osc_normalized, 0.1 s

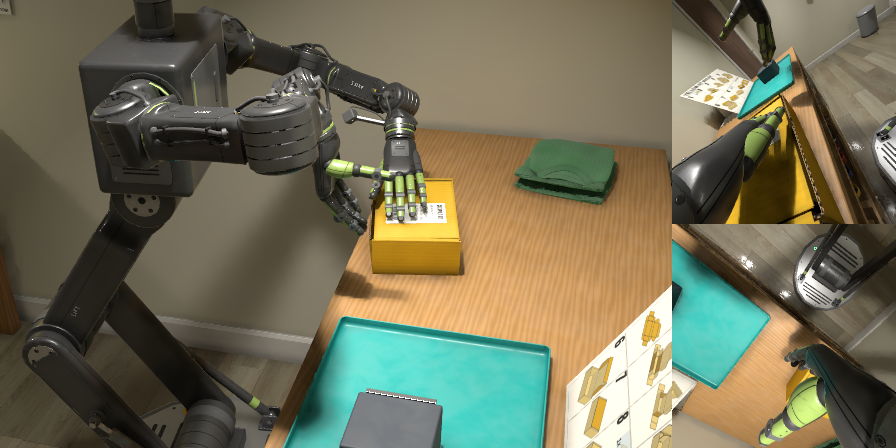R 405 -121 1041, 90 -12 -43, -42 6 -90, 96, tips 15 -12 123, 21 106 124, 4 106 125, -13 107 122, -28 101 104. L 420 137 887, 2 -18 -98, -12 98 -18, 28, tips 56 -104 74, 26 -141 100, 4 -153 103, -18 -145 98, -40 -122 85. Base. Camera 529 -1366 1732, -13 85 -50, 99 14 -2

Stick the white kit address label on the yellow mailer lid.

[0.000, 0.000, 0.000, 0.000, 0.000, 0.000, -1.00, 0.000, 0.000, 0.000, 0.000, 0.000, 0.000, 0.000, 0.000, 0.000, 0.000, 0.000, 0.000, 0.000, 0.000, 0.000, -0.008, 0.042, 0.007, 0.000, 0.000, 0.000, 0.44, 0.000, 0.000, 0.000, 0.000, 0.009, 0.009, 0.000, -0.002, -0.009, 0.000, 0.000, 0.000, 0.000, 0.000, 0.000, 0.000, 0.000, 0.000]
